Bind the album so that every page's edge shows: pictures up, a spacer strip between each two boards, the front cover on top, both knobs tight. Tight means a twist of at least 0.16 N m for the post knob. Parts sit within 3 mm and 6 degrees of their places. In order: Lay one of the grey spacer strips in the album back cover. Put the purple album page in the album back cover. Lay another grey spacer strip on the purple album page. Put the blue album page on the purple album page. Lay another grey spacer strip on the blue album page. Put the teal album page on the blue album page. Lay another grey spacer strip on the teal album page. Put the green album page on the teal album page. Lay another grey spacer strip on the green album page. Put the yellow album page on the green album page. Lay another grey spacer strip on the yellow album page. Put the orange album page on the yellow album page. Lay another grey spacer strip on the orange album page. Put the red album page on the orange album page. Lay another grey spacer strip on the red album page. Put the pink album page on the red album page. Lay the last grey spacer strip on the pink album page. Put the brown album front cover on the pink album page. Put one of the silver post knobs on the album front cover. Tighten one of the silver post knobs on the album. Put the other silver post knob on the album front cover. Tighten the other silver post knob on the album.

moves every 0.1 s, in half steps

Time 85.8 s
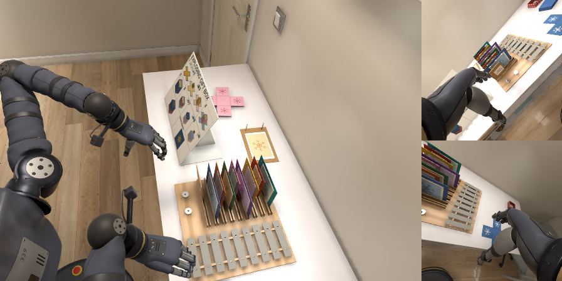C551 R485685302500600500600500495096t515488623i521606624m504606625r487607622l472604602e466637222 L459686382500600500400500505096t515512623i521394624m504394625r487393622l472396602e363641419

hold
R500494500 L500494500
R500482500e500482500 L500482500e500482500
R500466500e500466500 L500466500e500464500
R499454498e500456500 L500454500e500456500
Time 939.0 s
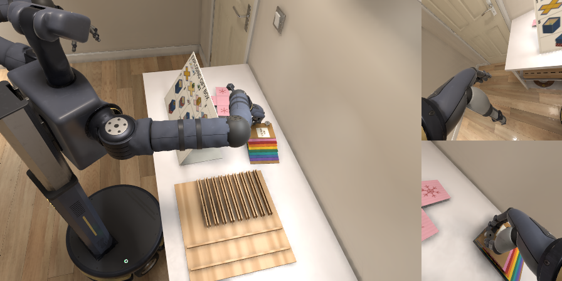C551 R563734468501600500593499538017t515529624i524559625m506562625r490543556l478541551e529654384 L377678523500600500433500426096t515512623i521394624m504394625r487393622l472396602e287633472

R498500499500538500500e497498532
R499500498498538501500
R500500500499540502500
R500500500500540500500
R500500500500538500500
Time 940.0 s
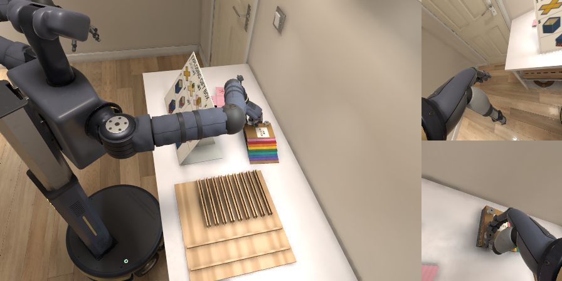C551 R563734467500600500598500479017t516529624i524559625m506562625r490543556l478541551e527657397 L377678523500600500433500426096t515512623i521394624m504394625r487393622l472396602e287632472

R500500500498500501500
Rt500511497e497492505
hold
hold
Rt501509498i499495498m500495498
Rt500503499i500498499m500498499
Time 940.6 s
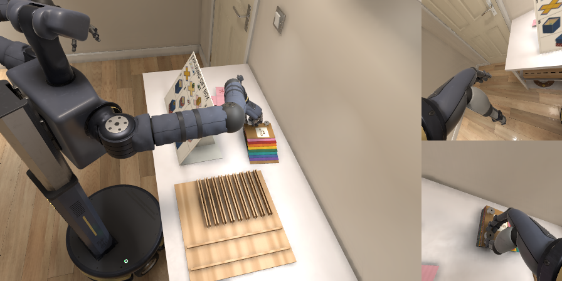C551 R563734467500600500598500479018t515528624i524559625m506562625r490543556l478541551e526656398 L377678523500600500433500426096t515512623i521394624m504394625r487393622l472396602e287632472

Rt500499500i500501500m500501500
Rt500498500i500502500m500502500
Rt500497500i500504500m500504500
Rt500496500i500504500m500504500
Rt500492500i500513500m500510500r500498504l500500503
Rt500495500l500499503
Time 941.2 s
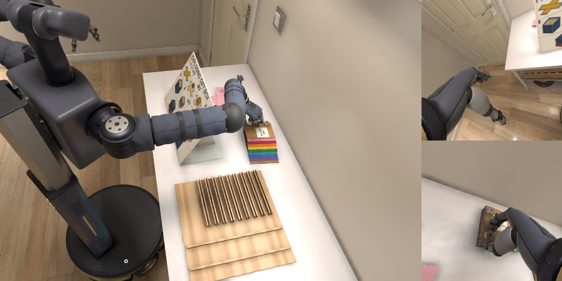C551 R563734467500600500598500479034t515521624i524569625m506571625r490542558l478541552e526656398 L377678523500600500433500426096t515512623i521394624m504394625r487393622l472396602e287632472

Rr500498507l501498506
Rr500500504l500499504
R500500500500498500500r500500504l500500503
R500500500500484500500l500500502
R502498499500470500500i499500500r500500502
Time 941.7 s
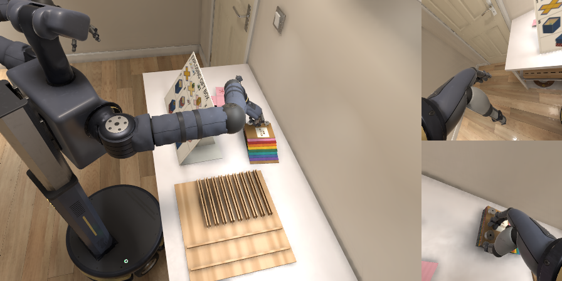C551 R563734467500600499599500487040t515520624i524574625m506574625r490541564l478540558e527656397 L377678523500600500433500426096t515512623i521394624m504394625r487393622l472396602e287632472

R501498498502464499500r500499502l501499502
R500498500502462499500
R500500500500460500500
R500500500500460500500
R500500500500462500500e504492470
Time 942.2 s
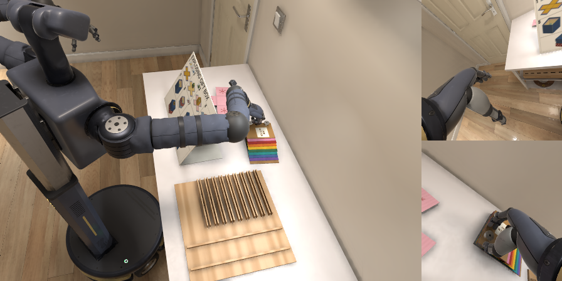C551 R563734467500600500598500522040t515520624i523574625m506574625r490540566l479539559e529655388 L377678523500600500433500426096t515512623i521394624m504394625r487393622l472396602e287632472

R500498500500462500500
R500498500501462502500
R500498500501462502500
R500500500502462499500
R500500500502462499500
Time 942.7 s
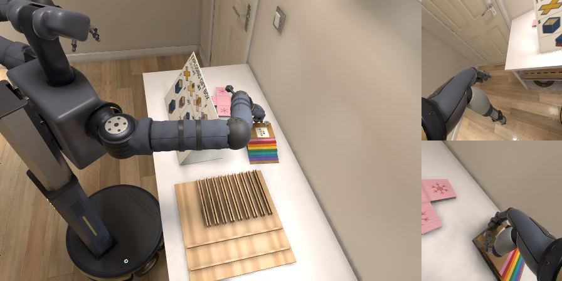C551 R563734468500600500584500555040t515520624i523574625m506574625r490540566l479539559e529654381 L377678523500600500433500426096t515512623i521394624m504394625r487393622l472396602e287632472

R500500500500462500500e500494479
R500500500500462500500
R500500500500462500500
R500502500500462500500
R500500500500460500500
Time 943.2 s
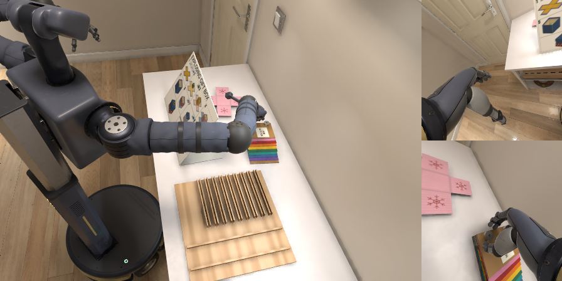C551 R563734468500600500559500581040t515520624i523574625m506574625r490540566l479539559e529654377 L377678523500600500433500426096t515512623i521394624m504394625r487393622l472396602e287631472

R499500498500460500500
R500498500500462500500
R500498500500462500500
R500500500501460502500
R500500500500460500500
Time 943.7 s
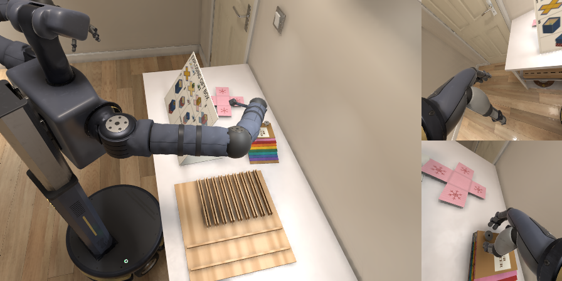C551 R563734468500600500527500596040t515520624i523574625m506574625r490540566l479539559e529657375 L377678523500600500433500426096t515512623i521394624m504394625r487393622l472396602e287631472

R499502498500460500500
R498500499500462500500
R498500499500462500500
R500500500502460499500
R500502500500460500500
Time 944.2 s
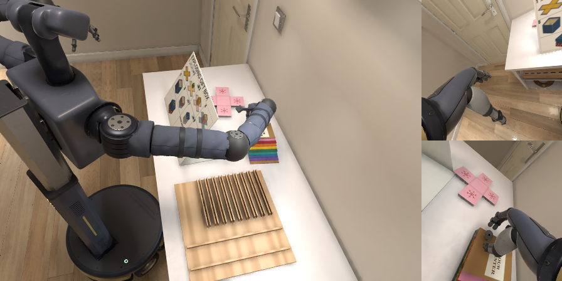C551 R563734467500600500491500600040t515520624i523574625m506574625r490540566l479539559e529664377 L377678523500600500433500426096t515512623i521394624m504394625r487393622l472396602e287631472

R500502500500460500500
R500500500500462500500
R499500498500462500500e498506536
R499500498500462500500
R500498500500462500500
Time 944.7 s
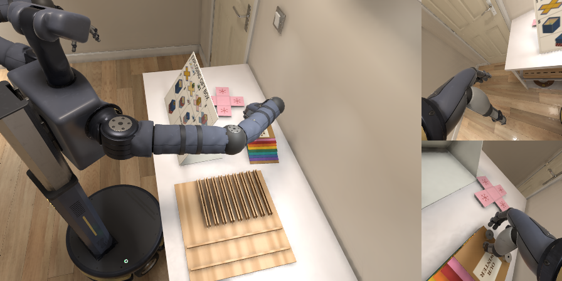C551 R562734467500600501457499590040t515520624i523574625m506574625r490540566l479539559e528668386 L377678523500600500433500426096t515512623i521394624m504394625r487393622l472396602e287633472

R500498500500460500500
R500500500500464500500
R498500501500478500500
hold
hold
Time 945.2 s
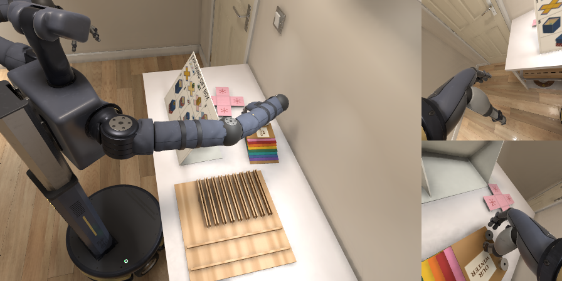C551 R562734467500600501439499579040t515520624i523574625m506574625r490540566l479539559e526670396 L377678523500600500433500426096t515512623i521394624m504394625r487393622l472396602e287633472

hold
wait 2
Rt500504500i500496500m501495500
hold
Ri500496500m500495500
Rt500503500i500496500m500495500
